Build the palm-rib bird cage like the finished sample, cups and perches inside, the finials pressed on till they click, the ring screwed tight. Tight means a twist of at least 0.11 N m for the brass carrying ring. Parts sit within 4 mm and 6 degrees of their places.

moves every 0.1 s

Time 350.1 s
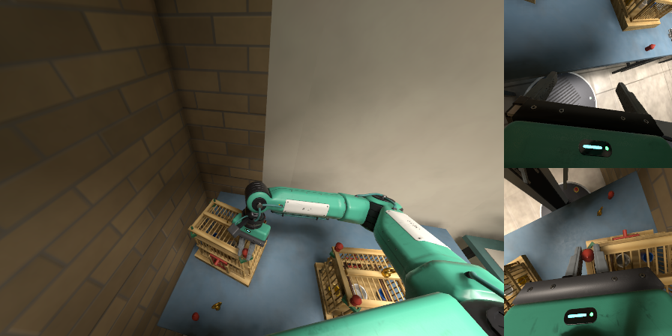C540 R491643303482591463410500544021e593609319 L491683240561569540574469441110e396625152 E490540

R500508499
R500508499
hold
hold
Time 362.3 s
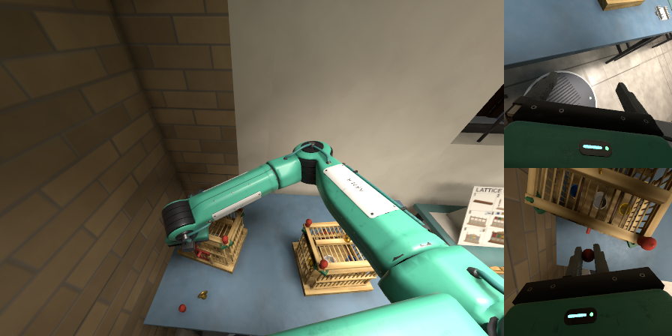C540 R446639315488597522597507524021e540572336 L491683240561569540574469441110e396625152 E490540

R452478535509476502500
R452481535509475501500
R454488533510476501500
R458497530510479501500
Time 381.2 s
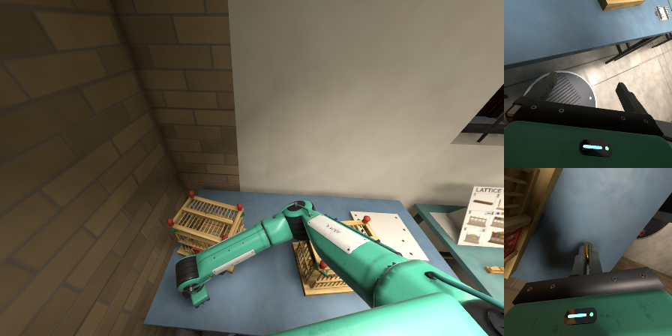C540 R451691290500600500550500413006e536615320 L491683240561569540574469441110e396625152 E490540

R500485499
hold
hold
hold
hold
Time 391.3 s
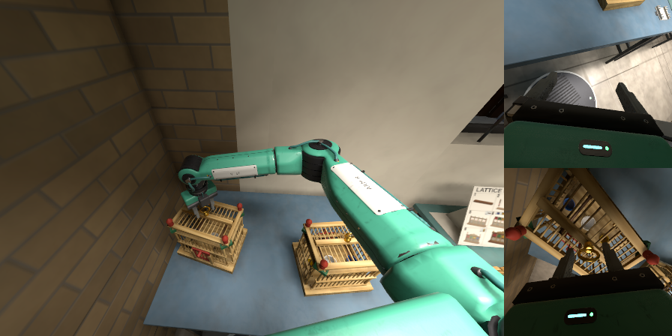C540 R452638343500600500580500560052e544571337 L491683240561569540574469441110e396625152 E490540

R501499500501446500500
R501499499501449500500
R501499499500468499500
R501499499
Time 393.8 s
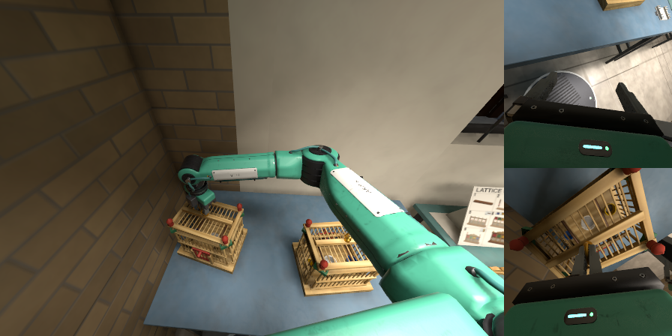C540 R452638343501600500571499430006e545576337 L491683240561569540574469441110e396625152 E490540

R501500499500554501500
R501500499500554501500
R501500499500555501500
R501499499501555501500
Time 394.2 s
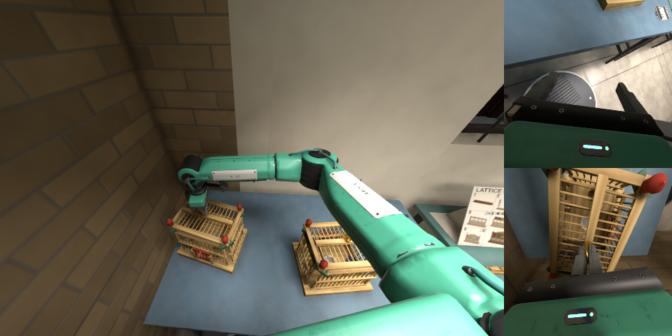C540 R452638343501600500496500400006e544578336 L491683240561569540574469441110e396625152 E490540

R501499499501554501500
R501500499501555502500
R501500499501555501500
R501500499501555501500
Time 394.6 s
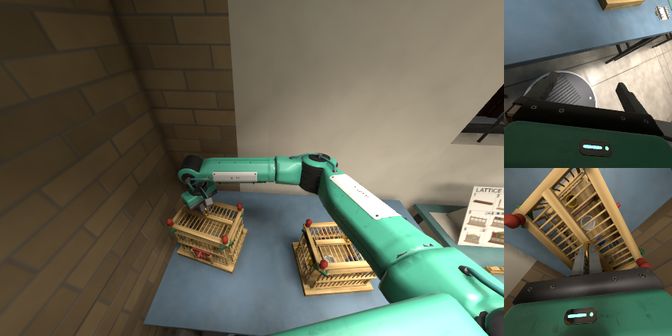C540 R452638343501600500424500436006e545582335 L491683240561569540574469441110e396625152 E490540

R501500499501555501500
R501500499501554501500
R501500499500554501500
R501500499500555501500
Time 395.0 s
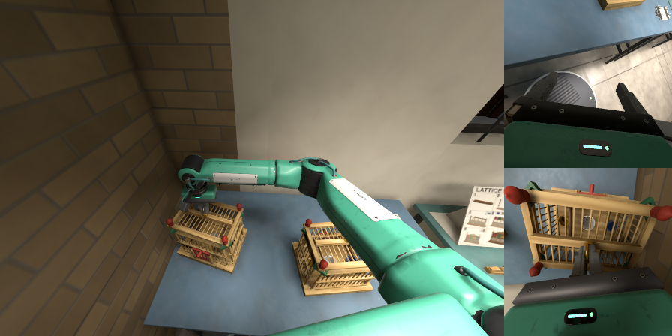C540 R452638343500600499401500514006e545585335 L491683240561569540574469441110e396625152 E490540

R501500499501555501500
R501500499501554501500
R501500499500555500500
R501500499500555500500
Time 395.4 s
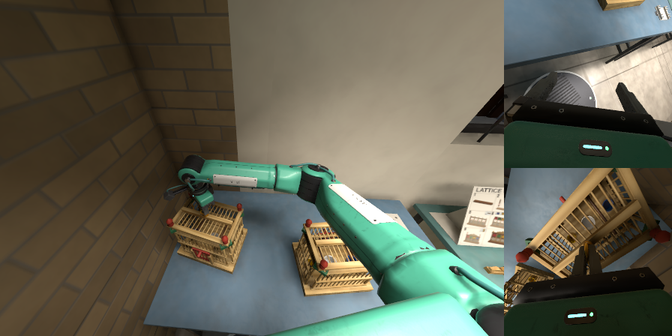C540 R452638343500600499443501582006e544590333 L491683240561569540574469441110e396625152 E490540

R501500499501551501540
R501500499501531500540
R501499499500511500534
hold
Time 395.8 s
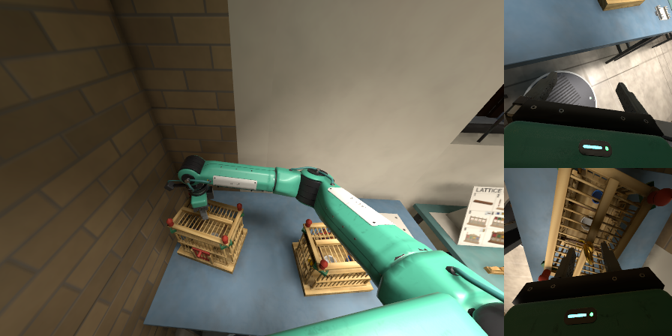C540 R452638343500600500479500598052e544593332 L491683240561569540574469441110e396625152 E490540

hold
hold
R501499499500496500500
R501499499500477500500
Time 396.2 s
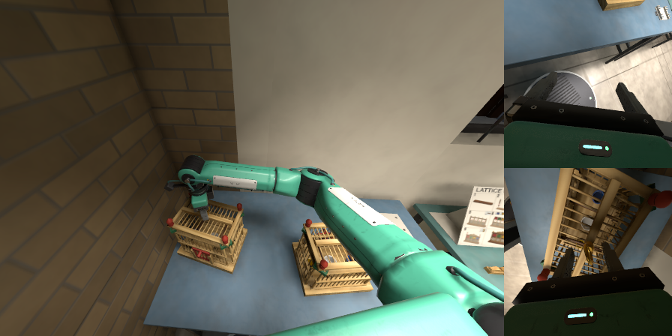C540 R452638343500600500476500597052e544593332 L491683240561569540574469441110e396625152 E490540

R501499499501456500500
R501499500501447500500
R501499500500446499500
R501499499500445499500
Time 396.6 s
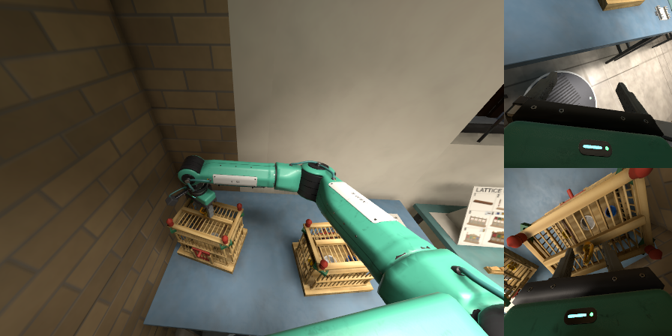C540 R452639343501600500412500547052e544588334 L491683240561569540574469441110e396625152 E490540

R501499499500445500500
R501499499500446500500
R501498499500446500500
R501498499500445500500
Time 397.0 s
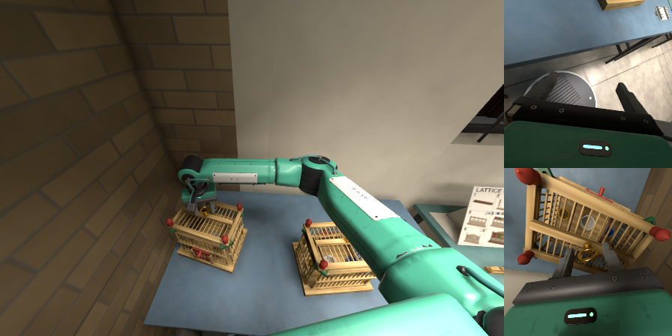C540 R452638343500600500406500466052e545583335 L491683240561569540574469441110e396625152 E490540

R501499499500446500500
R501499500501445500500
R501499500500445500500
R501499499500446500500
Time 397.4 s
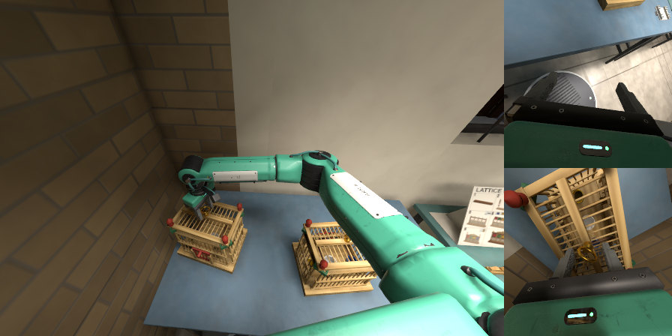C540 R452638343500600500462500408052e545580336 L491683240561569540574469441110e396625152 E490540

R501499499501446500500
R501499499500446500500
R501499499500445499500
R501499499501445499500
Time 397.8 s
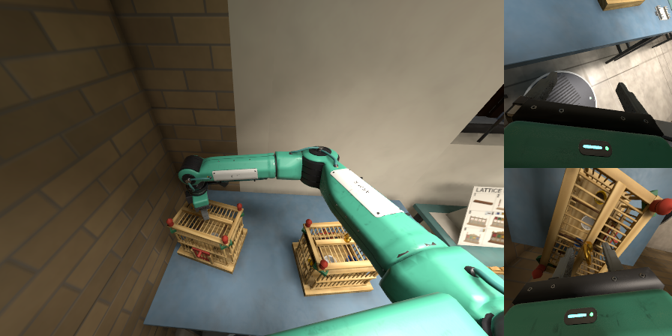C540 R452639343500600500542500409052e545576336 L491683240561569540574469441110e396625152 E490540

R501499499500445500500
R501499499500445500500
R502499500500446500500
R502499499500446499500
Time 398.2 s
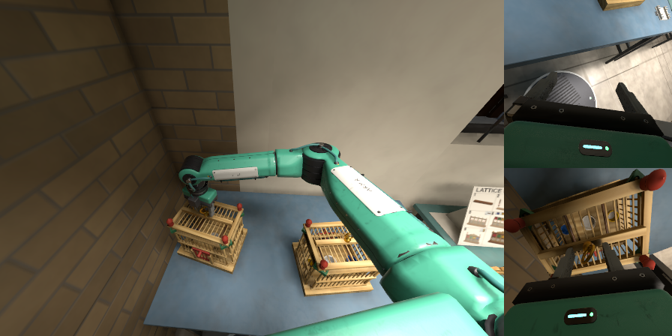C540 R452639343500600500596500470052e545574337 L491683240561569540574469441110e396625152 E490540

R501499499501446499500
R500499499500445500500
R501499499500445500500
R502499499500446499500
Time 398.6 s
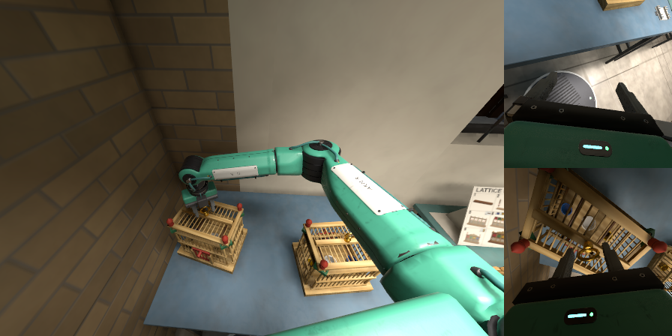C540 R452639343500600500586500551052e545572337 L491683240561569540574469441110e396625152 E490540

R501498499501446499500
R500498500501445500500
R501499499500449500460
R502500499500468500460
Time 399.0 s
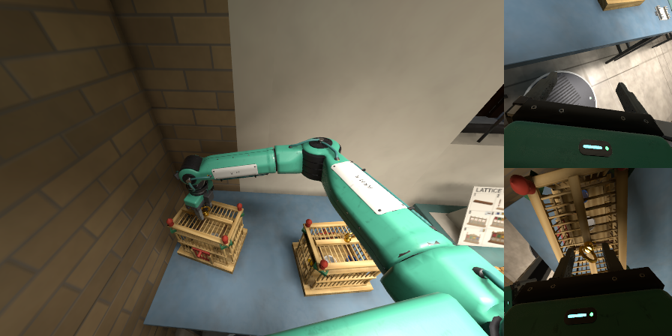C540 R452638343500600500527500596040e544570337 L491683240561569540574469441110e396625152 E490540

R502499499500489500460
R501499499500499500471
hold
hold
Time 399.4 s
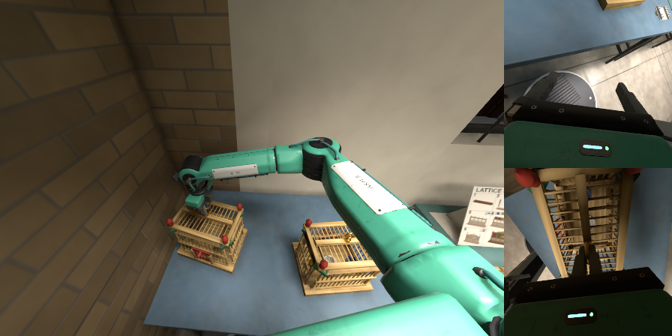C540 R452638343500600500523500597006e544570337 L491683240561569540574469441110e396625152 E490540

R501499499500504500500
R501499499500522500500
R501499500500542500500
R501499499500552500500
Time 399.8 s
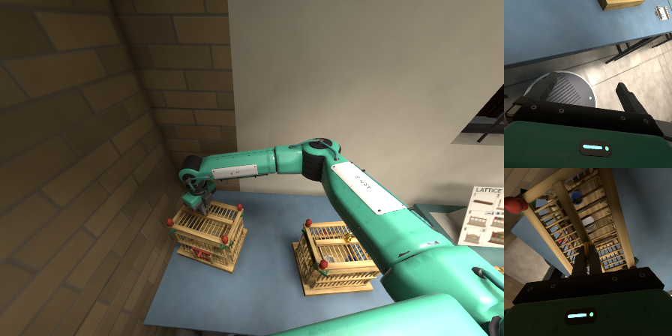C540 R452638343500600500562500579006e544570337 L491683240561569540574469441110e396625152 E490540

R501499499500553500500e501508499
R501499499500553501500
R501499499500554501500
R501499499500554501500
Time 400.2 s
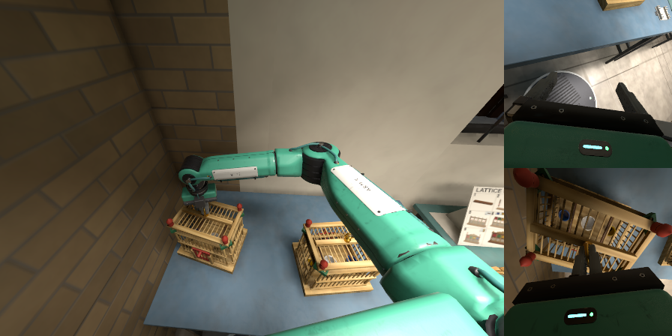C540 R452639343500600500600500509006e544573337 L491683240561569540574469441110e396625152 E490540

R501499499500549501500
R501499499500530501500
R501499499500511500500
hold
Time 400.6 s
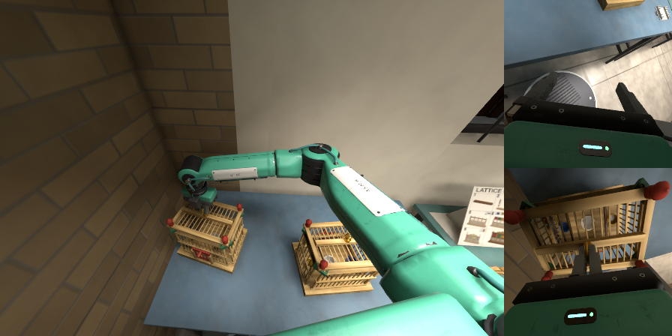C540 R452639343501600500596499472006e544574337 L491683240561569540574469441110e396625152 E490540

hold
R501499499500522501500
R501499499500545501500
R501499499500552501500
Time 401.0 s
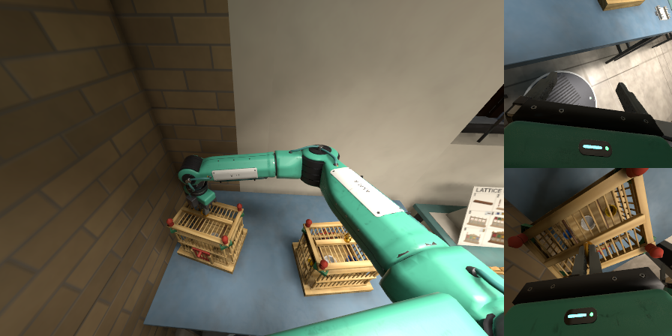C540 R452639343501600500575500434006e544575337 L491683240561569540574469441110e396625152 E490540

R501499499500553501500
R501499499500552501500
R501499499500553501500
R501499499500554501500
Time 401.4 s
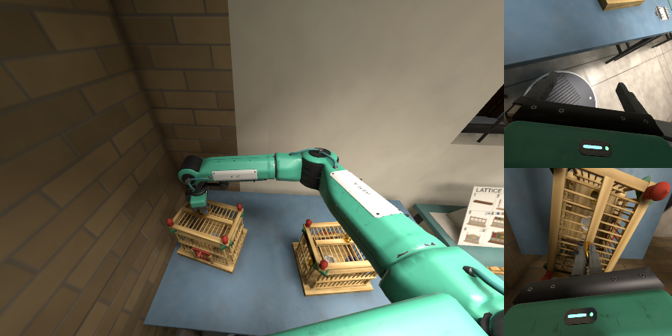C540 R452638343501600500505500400006e545578336 L491683240561569540574469441110e396625152 E490540

R501500499501554501500
R501500499501553501500
R500500499501553501500
R501499500501554502500
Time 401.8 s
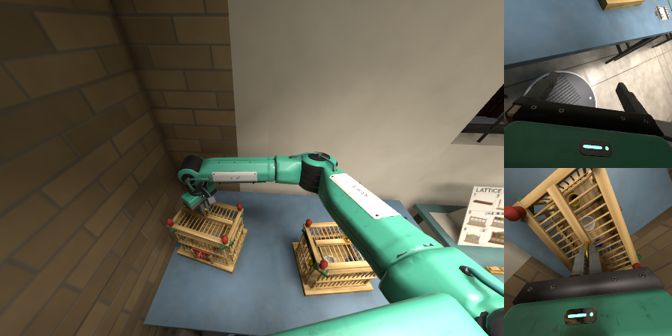C540 R452639343501600499431500428006e544581336 L491683240561569540574469441110e396625152 E490540

R501499500501554502500
R501500499501553501500
R500500499501549501500
R501500499501531501500
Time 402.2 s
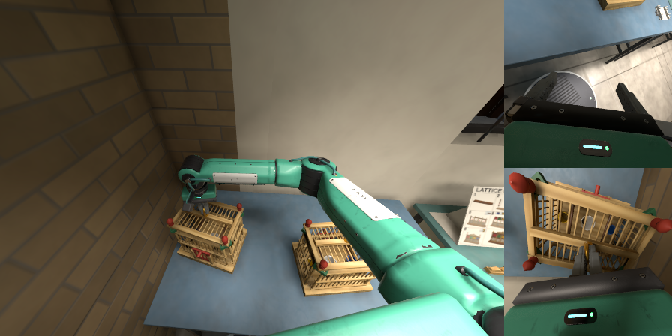C540 R452639343500600500400500494006e545584335 L491683240561569540574469441110e396625152 E490540

hold
R501499499501502500500
hold
hold
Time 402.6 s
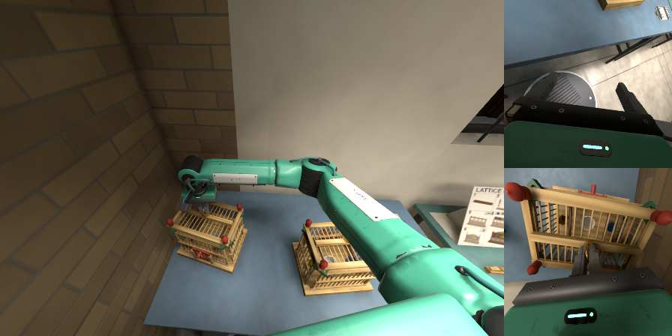C540 R452638343500600500400500498006e545585335 L491683240561569540574469441110e396625152 E490540

R501500500500522501500
R501500500500541501540
R501499499501530500540
R501499499501510500534
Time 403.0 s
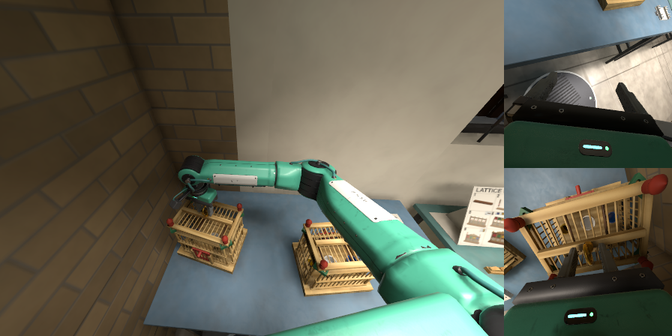C540 R452639343500600500407500537050e545587334 L491683240561569540574469441110e396625152 E490540

hold
R501499499500496500500
R501499499500479500500
R501499499500460500500
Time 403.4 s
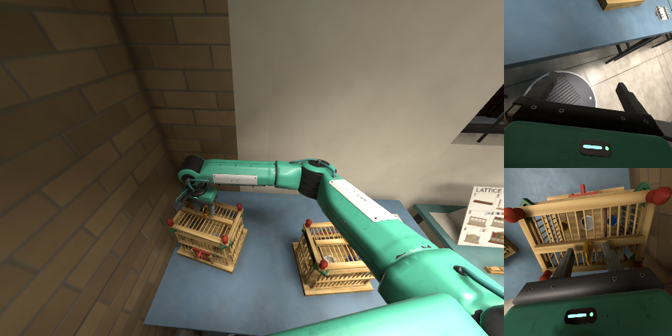C540 R452639343500600500401500516052e545586334 L491683240561569540574469441110e396625152 E490540

R501499499500451500500
R501499500500450500500
R501499499500450500500
R501499499501450500500
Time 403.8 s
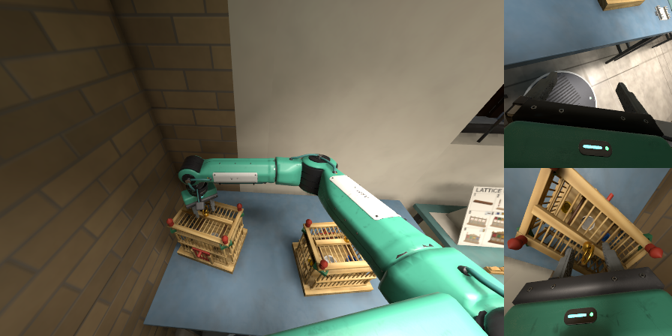C540 R452639343500600500418500443052e545582335 L491683240561569540574469441110e396625152 E490540

R501498500501450500500
R501499499500450500500
R501499499500450500500
R501499499500449499500
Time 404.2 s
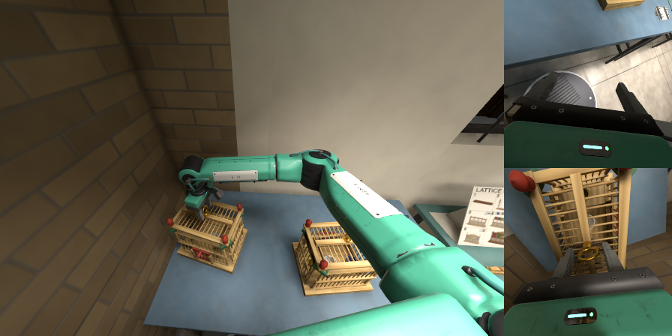C540 R452639343500600500480500402052e545579336 L491683240561569540574469441110e396625152 E490540

R501499499500449499500
R501499499500450500500
R502499500500450500500
R502499499500453500460
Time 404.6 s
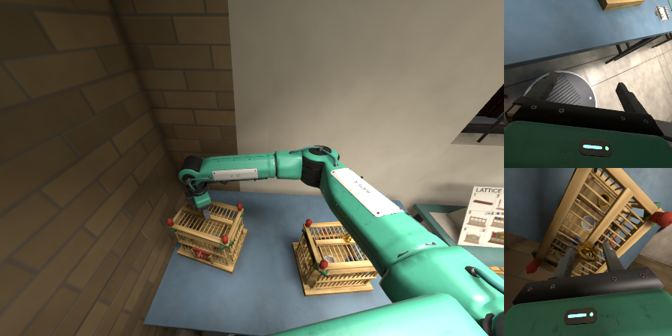C540 R452639343500600500554500416052e545576337 L491683240561569540574469441110e396625152 E490540

R501499499500471500460
R501499499500490500460
R501499499500499500476
hold
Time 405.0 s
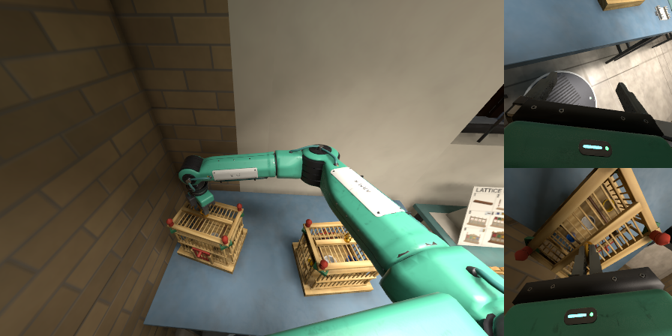C540 R452639343500600500567500426006e545575337 L491683240561569540574469441110e396625152 E490540

hold
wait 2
R501499499501523501505
R501499499500545501500
R501499499500552501500
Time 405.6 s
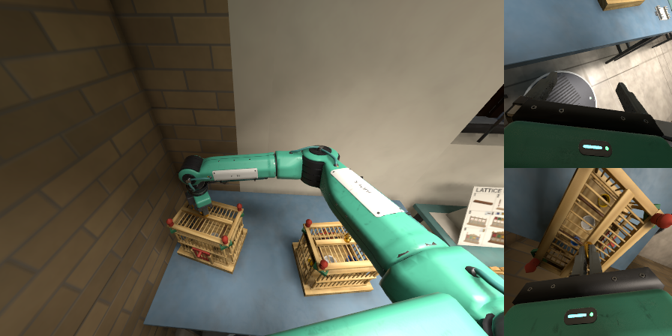C540 R452639343500600500539500408006e545576336 L491683240561569540574469441110e396625152 E490540

R500499499500553501500
R500499499500554501500
R501499499501550501500
R501499499501532501500
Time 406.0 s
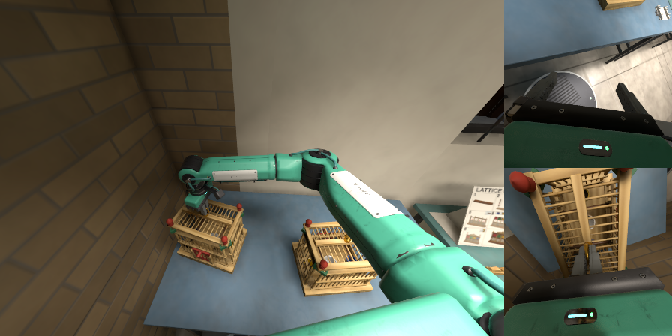C540 R452639343500600500462500407007e545579336 L491683240561569540574469441110e396625152 E490540

R501500499500512500505
R501500499500503500505
hold
hold
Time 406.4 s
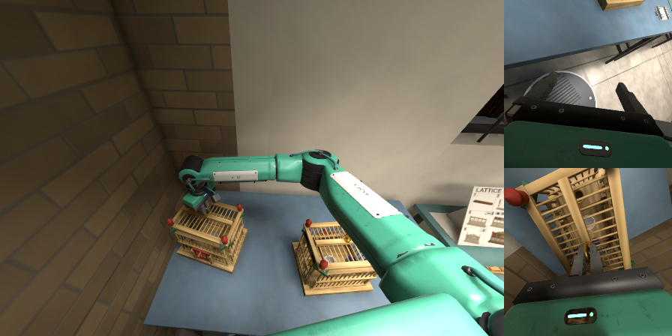C540 R452639343500600500453500412009e545579336 L491683240561569540574469441110e396625152 E490540

hold
R501500499500500500538
hold
hold
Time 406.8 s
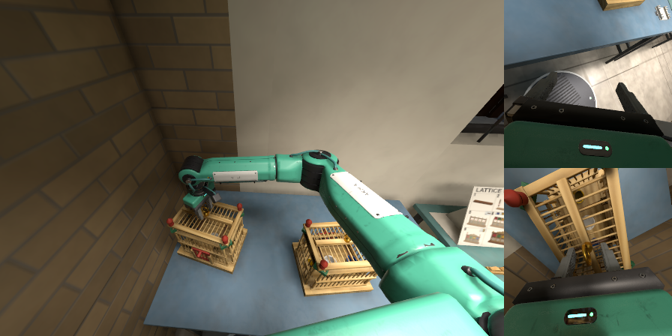C540 R452639343500600500454500411047e545579336 L491683240561569540574469441110e396625152 E490540

hold
R501490499
R501476499
R503470499
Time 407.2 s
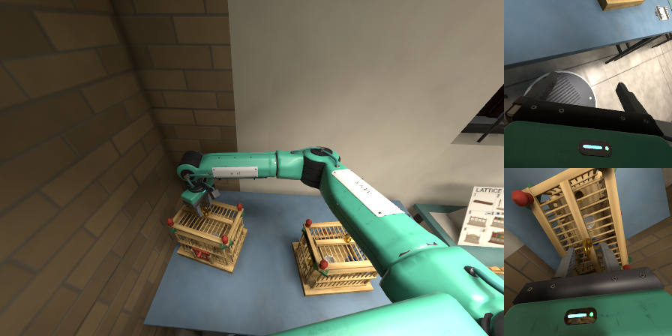C540 R452633343500600500453500412047e545577336 L491683240561569540574469441110e396625152 E490540

R507472498500499500500
R520478496500498500500
R539484493500496500500
R554487491500496500500
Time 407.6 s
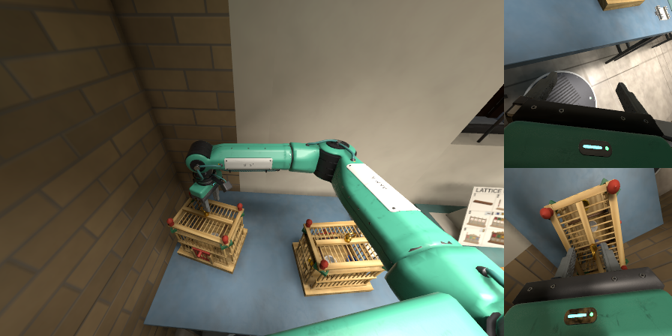C540 R464624341500600501457501410047e555572338 L491683240561569540574469441110e396625152 E490540

R562489490499496500500
R564490489499496500500
R565492489500496500500
R564493489500496499500
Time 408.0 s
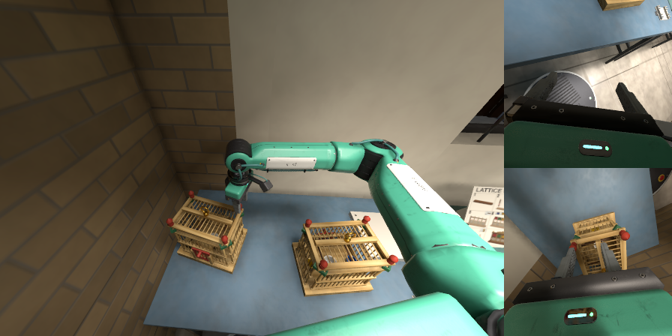C540 R491620336499600501463501407047e581570335 L491683240561569540574469441110e396625152 E490540

R564494490499496499500
R565495491499496500500
R566497492499496500500
R566499493500496499500
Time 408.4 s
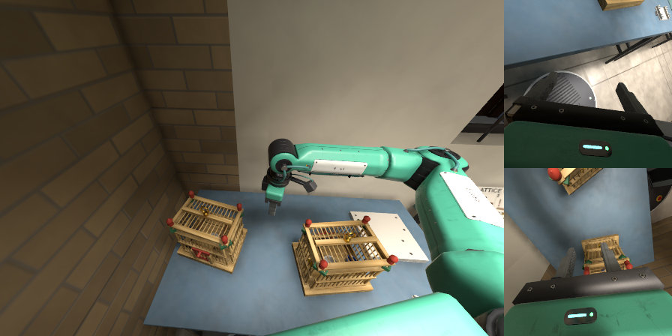C540 R520619332499600500469500405047e609569324 L491683240561569540574469441110e395625152 E490540

R565500495500496499500
R564501497500496499500
R564502498500496499500
R555503498500497499500
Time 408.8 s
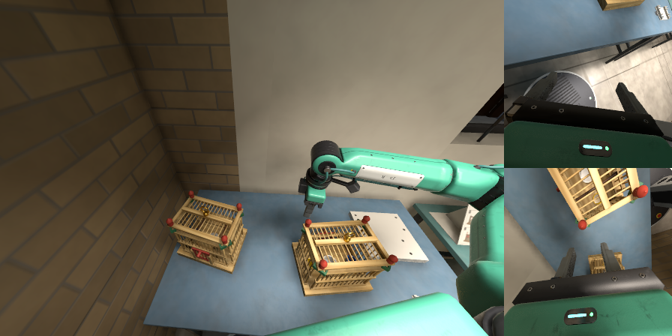C540 R547619331500600501474501403047e633568303 L491683240561569540574469441110e395625152 E490540

R543503498499497499500
R526501499
R509499500500499500500
R500499500
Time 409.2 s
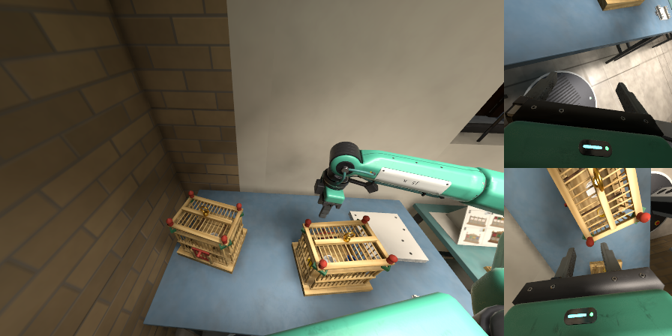C540 R557620331499600500477500403047e641567292 L491683240561569540574469441110e395625152 E490540

hold
hold
hold
hold
R498499498
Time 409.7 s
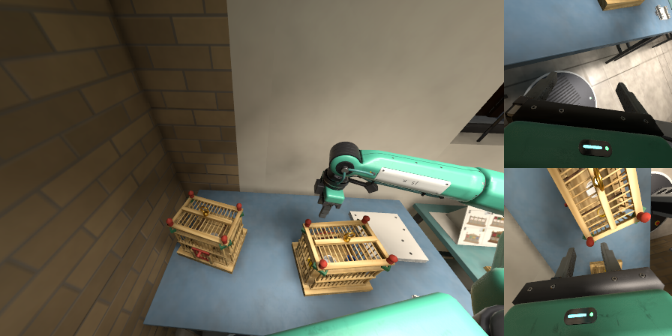C540 R556620331500600500477500403047e641567292 L491683240561569540574469441110e395625152 E490540

hold
hold
hold
hold
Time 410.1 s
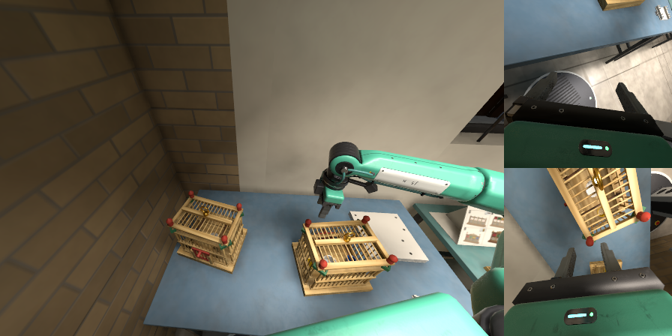C540 R556620331500600500477500403047e641567292 L491683240561569540574469441110e395625152 E490540

hold
hold
hold
hold
